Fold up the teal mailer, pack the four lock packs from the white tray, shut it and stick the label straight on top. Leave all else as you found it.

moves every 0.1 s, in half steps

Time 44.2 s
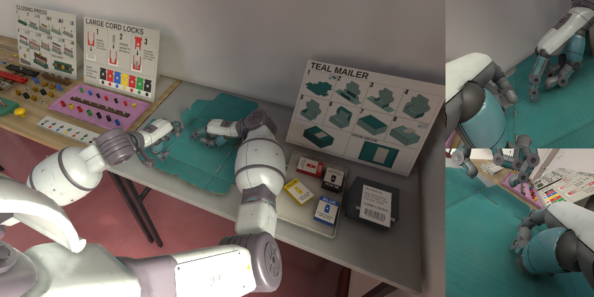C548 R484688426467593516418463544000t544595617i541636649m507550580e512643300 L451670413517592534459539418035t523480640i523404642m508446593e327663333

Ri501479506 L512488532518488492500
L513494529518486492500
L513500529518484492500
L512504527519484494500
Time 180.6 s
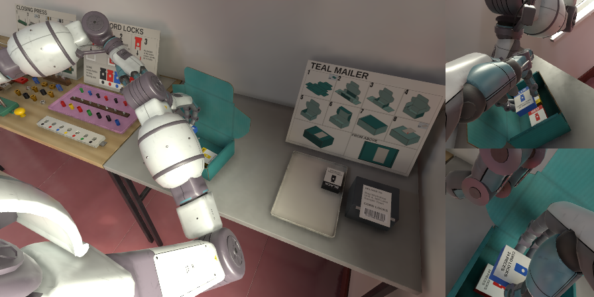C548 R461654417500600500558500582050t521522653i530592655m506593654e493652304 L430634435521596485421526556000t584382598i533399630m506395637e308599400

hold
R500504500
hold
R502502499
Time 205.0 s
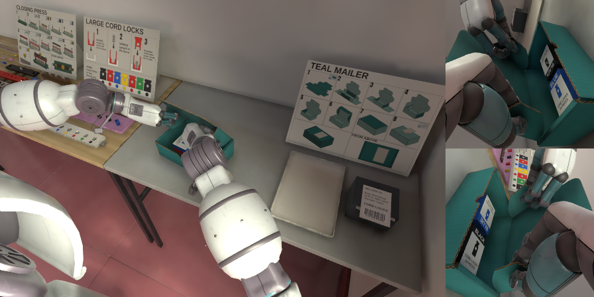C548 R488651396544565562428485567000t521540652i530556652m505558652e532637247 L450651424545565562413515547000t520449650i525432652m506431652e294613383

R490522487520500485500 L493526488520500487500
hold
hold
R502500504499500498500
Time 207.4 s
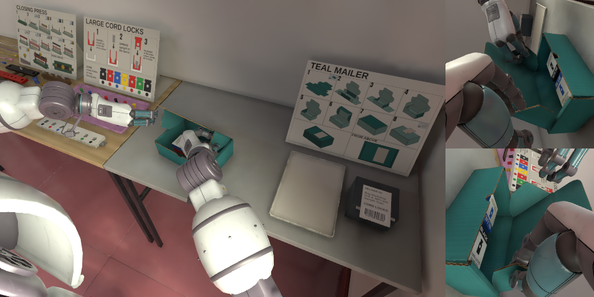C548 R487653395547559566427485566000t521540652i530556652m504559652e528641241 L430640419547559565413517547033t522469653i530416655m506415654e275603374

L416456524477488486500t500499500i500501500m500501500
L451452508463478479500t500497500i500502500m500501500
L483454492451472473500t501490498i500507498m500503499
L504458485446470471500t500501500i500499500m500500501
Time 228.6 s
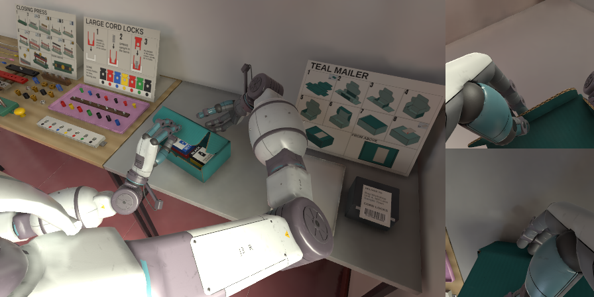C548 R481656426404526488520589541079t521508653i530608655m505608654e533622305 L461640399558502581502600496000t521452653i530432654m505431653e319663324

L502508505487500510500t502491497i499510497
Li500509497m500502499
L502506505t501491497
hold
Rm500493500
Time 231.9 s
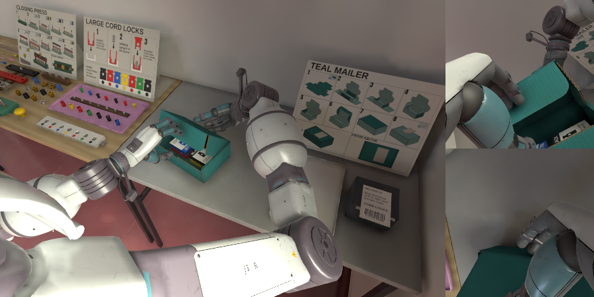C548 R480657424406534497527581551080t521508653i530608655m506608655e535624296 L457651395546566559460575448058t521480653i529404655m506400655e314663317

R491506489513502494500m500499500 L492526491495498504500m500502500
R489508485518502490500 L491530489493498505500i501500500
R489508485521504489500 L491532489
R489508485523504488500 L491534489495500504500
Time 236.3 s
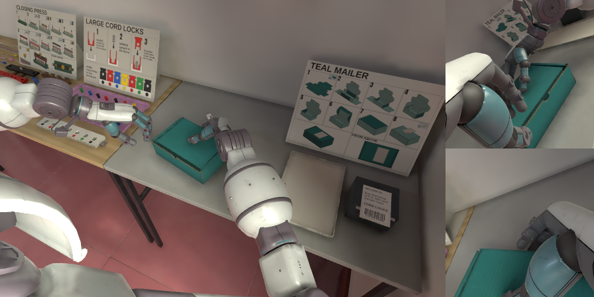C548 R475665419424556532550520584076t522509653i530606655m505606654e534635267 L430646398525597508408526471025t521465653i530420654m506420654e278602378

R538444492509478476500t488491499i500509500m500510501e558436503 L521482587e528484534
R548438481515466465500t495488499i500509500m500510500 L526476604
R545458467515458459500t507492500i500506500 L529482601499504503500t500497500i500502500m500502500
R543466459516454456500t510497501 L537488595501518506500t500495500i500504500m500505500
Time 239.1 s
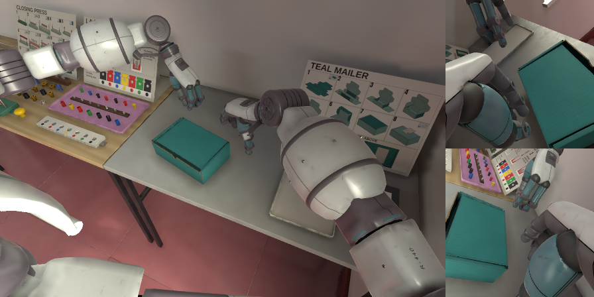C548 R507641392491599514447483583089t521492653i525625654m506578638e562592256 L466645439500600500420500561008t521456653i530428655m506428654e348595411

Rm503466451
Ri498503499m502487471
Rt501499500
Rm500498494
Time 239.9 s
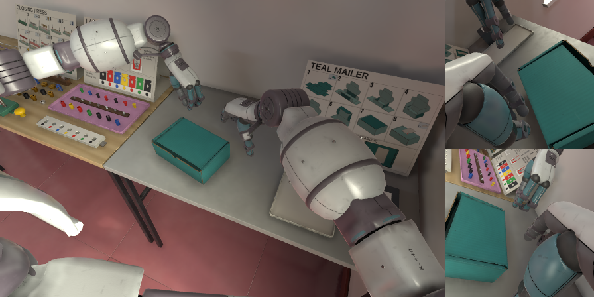C548 R507641392491599514447483583085t522487652i522630653m508554593e562593256 L466645439500600500420500561008t521456653i530428655m506428654e348595411

Re480548498
Re475556498
R500502500e473560499
Re470562502
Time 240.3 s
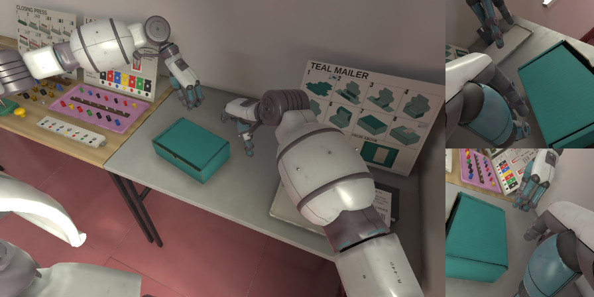C548 R507641392490598514447483583085t522487652i522630653m508554593e558603256 L466645439500600500420500561008t521456653i530428655m506428654e348595411

Re467562504
Re463564505
Re459566507
Re456566510
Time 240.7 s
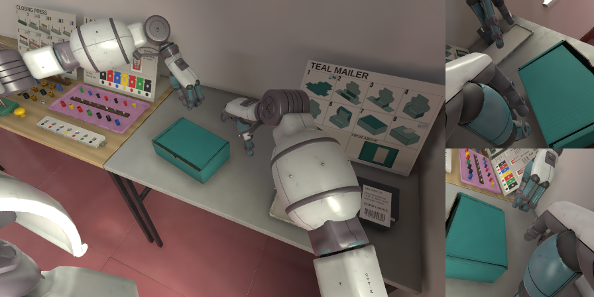C548 R507640392490598515447482583085t522487652i522630653m508554593e550616256 L466645439500600500420500561008t521456653i530428655m506428654e348595411

Re452568515
Re448568516 L500500500
Re447564519
Re463542514
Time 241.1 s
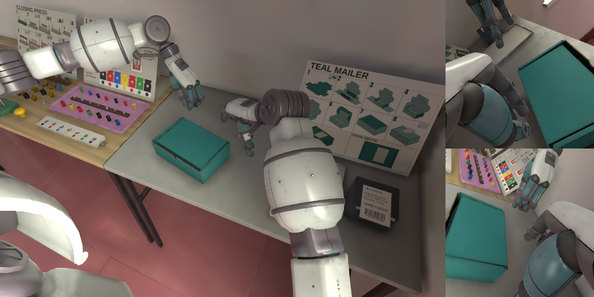C548 R507640392490598515447482583085t522487652i522630653m508554593e540630259 L466645439500600500420500561008t521456653i530428655m506428654e348595411

hold
R500500500
hold
hold
hold
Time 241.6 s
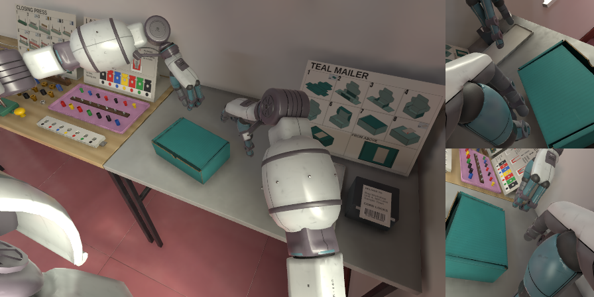C548 R507641392491598514447483583085t522487652i522630653m508554593e538632260 L466645439500600500420500561008t521456653i530428655m506428654e348595411

hold
R537504469506514499500t499506501i499491502
R573506437514526498500t499509501i499488502
R594506415518532496500t500511501i500486502e495492354
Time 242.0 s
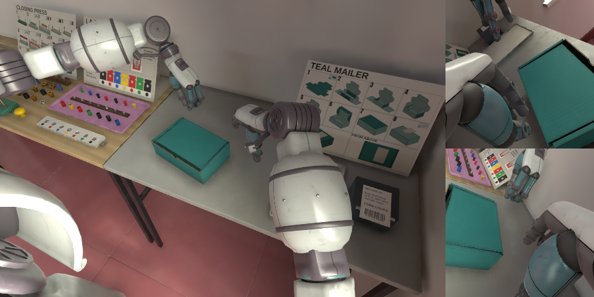C548 R514641387493598519454480586075t521492653i521621654m508554593e539631249 L466646440500600499420500561008t521456653i530428655m506428654e348595411

R591504414518532496500t500510500i500489500e485492360
R589508419518532496500t500510500i500489500e475494367
R591510423518532496500t500510500i500490500e463496374
R591510423518532496500t500511500i500490500e450504386 L499502503
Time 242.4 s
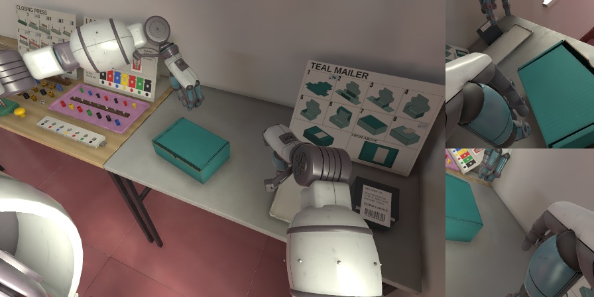C548 R535642369501594534476467591052t521507653i521605655m508554593e534630222 L466645439500600500420500561008t521456653i530428655m506428654e348595411

R590508421517532495500t500511500i500490500e440510398
R589512419517534495500t500510500i500490500e430518410
R592506420517534495500t500510500i501489500e424522422
R592508420516534497500t500509500i501489500e421526434
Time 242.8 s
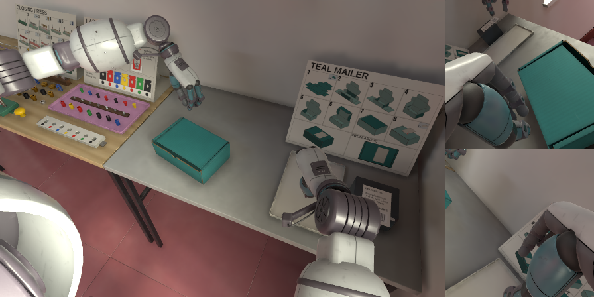C548 R552644356511590543493458590035t521519653i522593655m508554593e521632204 L466645439500600500420500561008t521456653i530428655m506428654e348595411

R591510423516534497500t500510500i501494500e419528446
R591512423517534495500t500510500i501495500e420528457
R592510420517534495500t500502499i500495499e422530466
R592512420517534495500t501513497i502482496m500500497e424530476
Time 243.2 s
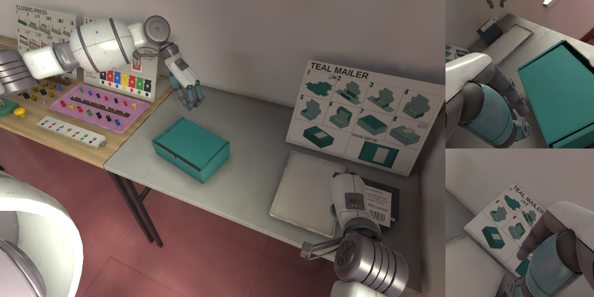C548 R573645338524583550515446583019t521529653i523583654m509554593e506637194 L466645439500600500420500561008t521456653i530428655m506428654e348595411

R591510423517534495500t500501500i500499500m500501500e431530487
R591508423517534495500t500499501i500503501m500500501e435530496
R583512426516532497500t501509498i501494498m500500499e443530503
R555508452510522498500t500500501i499503501m500500501e463522505
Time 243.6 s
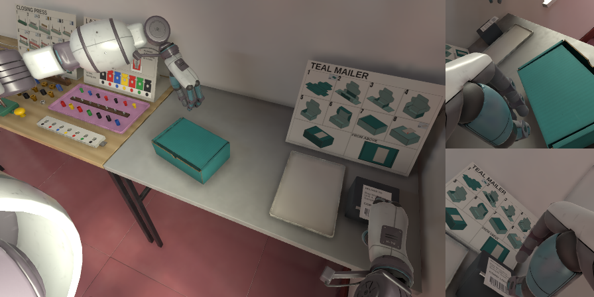C548 R591647324537577553531436571008t522537652i524576653m509554592e494642191 L466645439500600500420500561008t521456653i530428655m506428654e348595411

R522504481i499505501m500500501e484514507
R504502498t499495501e492510508
hold
hold
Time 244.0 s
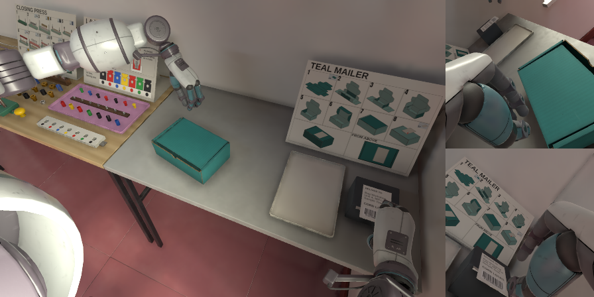C548 R592647323539576552532436570016t521533653i523583655m509554593e492644192 L466645439500600500420500561008t521456653i530428655m506428654e348595411

hold
hold
R498498501
hold
hold
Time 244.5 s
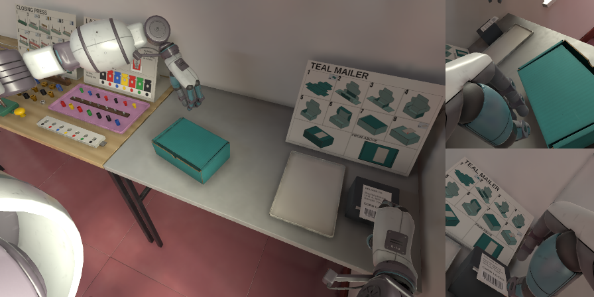C548 R592647323539576552532436570016t521533653i523584655m509554593e491644192 L466645439500600500420500561008t521456653i530428655m506428654e348595411

hold
R498512501505500498500
R498522501511500495500
R498530501513500494500
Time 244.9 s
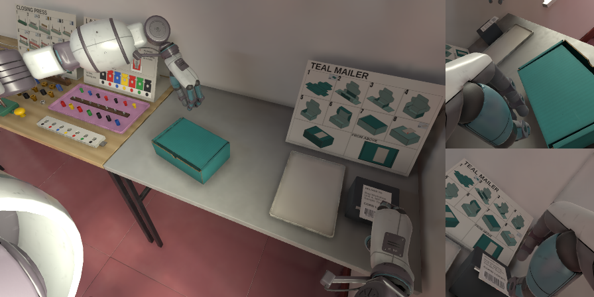C548 R591649323540574554531433568016t521533653i523584655m509554593e490644191 L466645439500600500420500561008t521456653i530428655m506428654e348595411

R499526503515498494500e509474470
R499528503515498494500e525456458
R503532497513502494500e507478477
R502534495511502495500e457538527
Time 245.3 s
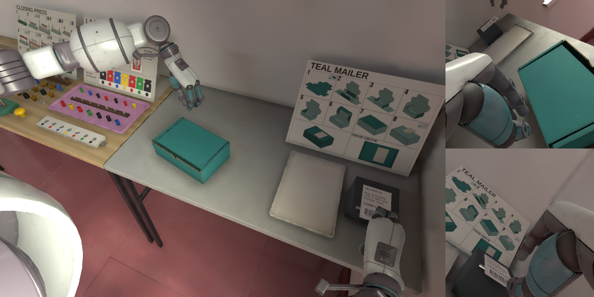C548 R592654323543566561527426561016t521533653i523584655m509554593e493638185 L466645439500600500420500561008t521456653i530428655m506428654e348595411

R500536500515502494500e409596586
R500540509520500491500e389616625
R503546512522500490500e399600638
R507542516519500489500e430572625
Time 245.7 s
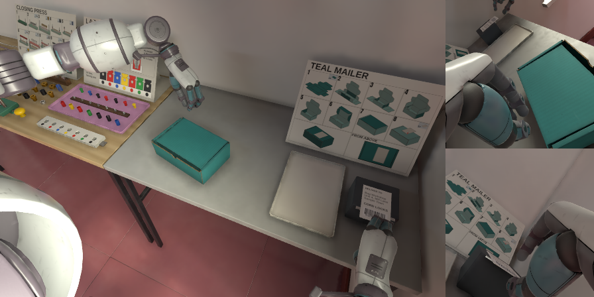C548 R592660324546557568524418552016t521533653i523584655m509554593e473658207 L466645439500600500420500561008t521456653i530428655m506428654e348595411

R513530525512500493500e471540589
R520520531505500498500e504518555
R523506533e522506534
R520504526t500503500i500498500e521502519
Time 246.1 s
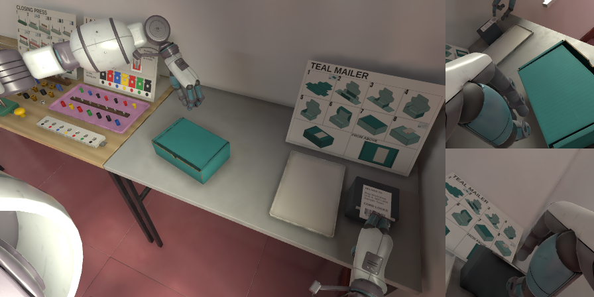C548 R595665330548549573521413545016t521532653i523584655m509554593e471664221 L466645439500600500420500561008t521456653i530428655m506428654e348595411

R511502515t500505500i500496500e514500507
Ri500496500e504500500
Rt500504500i501496500
Rt500503500i501496500
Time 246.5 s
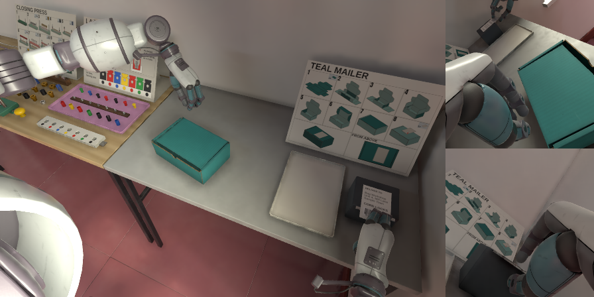C548 R597665333548550572521413546010t522537653i523580655m509554593e473664222 L466645439500600500420500561008t521456653i530428655m506428654e348595411

Rt500503500i501496500
Rt500503500i500496500
Rt500503500i500496500
Rt500503500i500496500
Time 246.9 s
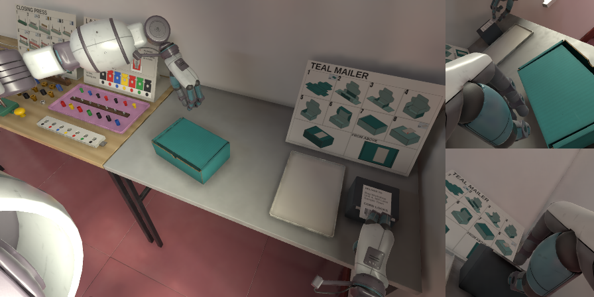C548 R597665333548550572521414546003t522541653i524574655m509554593e473664222 L466645439500600500420500561008t521456653i530428655m506428654e348595411

Rt499504500i500496500
Ri500501500
Rt500504500i500501500
Rt500504500
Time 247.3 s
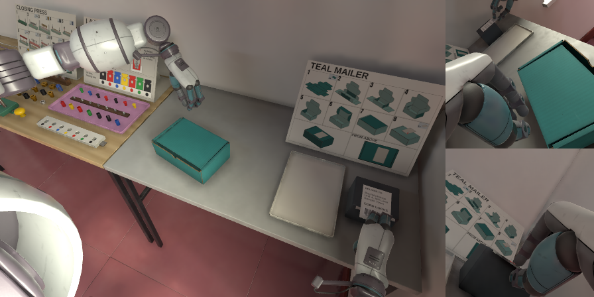C548 R597665333548550572521414546000t521545653i524574655m509554593e473664222 L466645439500600500420500561008t521456653i530428655m506428654e348595411

Rt500504500
Rt500504500
Rt500502500i500499500
Rt501502499i501495499m500500499
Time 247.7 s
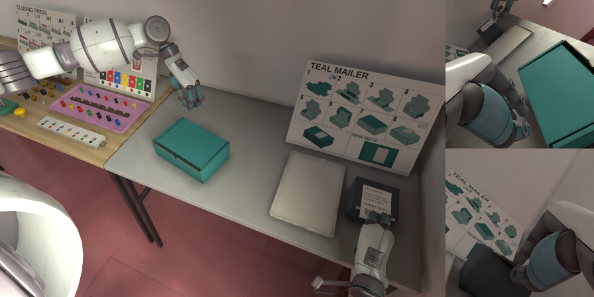C548 R597665333548550572521414546000t521550653i524574655m509554593e473664222 L466645439500600500420500561008t521456653i530428655m506428654e348595411

Rt501506497i502490497m500500496
Rt501510496i502487496
Rm500500496
Rm500500496
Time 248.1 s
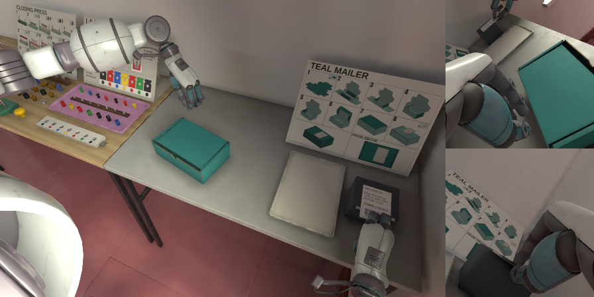C548 R597665333548550572521413546000t522551652i524571655m509554589e473664223 L466645439500600500420500561008t521456653i530428655m506428654e348595411

Rm500500496
Rm500500496
Rm500500496
hold
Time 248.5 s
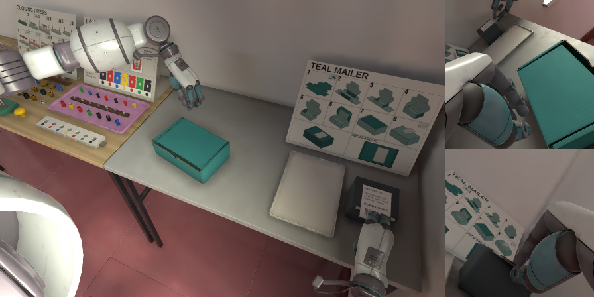C548 R597665333548550572521413545000t522551652i524571655m509555584e473664223 L466645439500600500420500561008t521456653i530428655m506428654e348595411

Rm500500496
hold
hold
Rm500501498
hold
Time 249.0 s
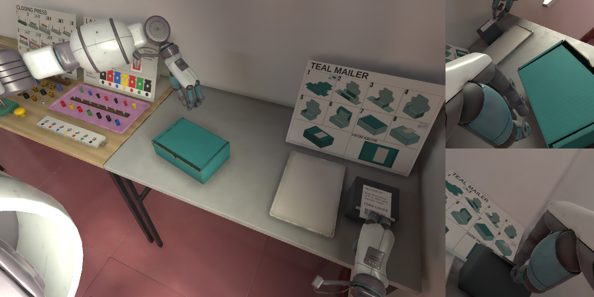C548 R597665333548549573521413545000t522551652i524571655m509555579e473664223 L466645439500600500420500561008t521456653i530428655m506428654e348595411

hold
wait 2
R496486495
R493470490
R491452484e511482451
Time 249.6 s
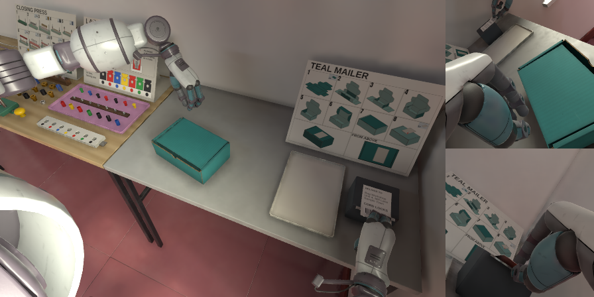C548 R597663333548550572521413546000t521553652i525569654m509556578e473663221 L466645439500600500420500561008t521456653i530428655m506428654e348595411

R490438478e517474440
R492422482e529466431
R492416482e536458423
R490412482502500499500e544448415
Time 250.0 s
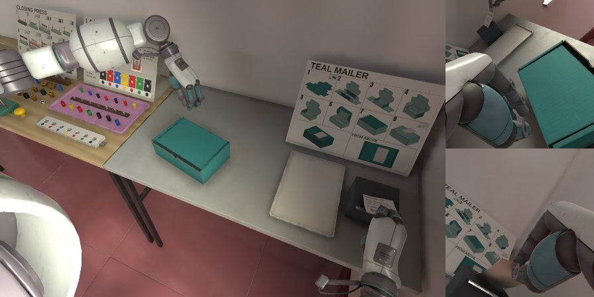C548 R595648328548550572521414546000t521553651i525568654m509556578e479656206 L466645439500600500420500561008t521456653i530428655m506428654e348595411

R491414484e547442418
R493442490e532460449
Re511488484
hold
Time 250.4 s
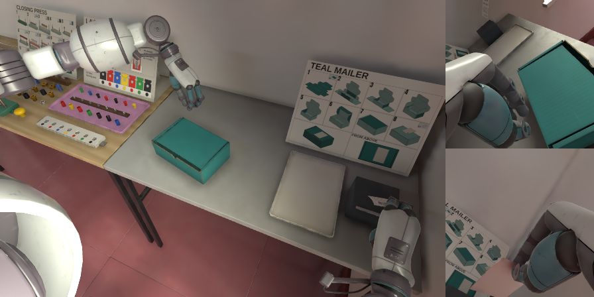C548 R593637326548550572521414546000t521553651i525568654m509556578e486647194 L466645439500600500420500561008t521456653i530428655m506428654e348595411

hold
hold
R500500500
R493500503
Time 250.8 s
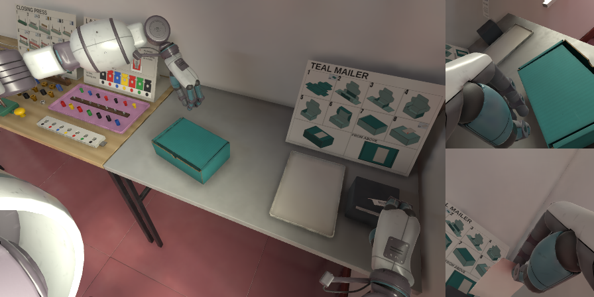C548 R594637326548549572521413545000t521553651i525568654m509556578e486648195 L466645439500600500420500561008t521456653i530428655m506428654e348595411

R459498520
R419498540
R392498552499500498500
R388496553e560420432
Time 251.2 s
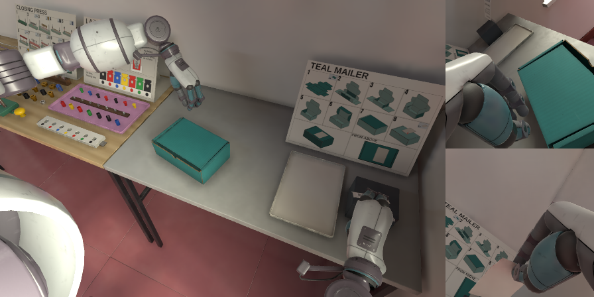C548 R583636331548550572521413545000t521553651i525568654m509556578e488642187 L466645439500600500420500561008t521456653i530428655m506428654e348595411

R390498553e568424451
R392500552
R392500554
R392498554500498500500e531494515
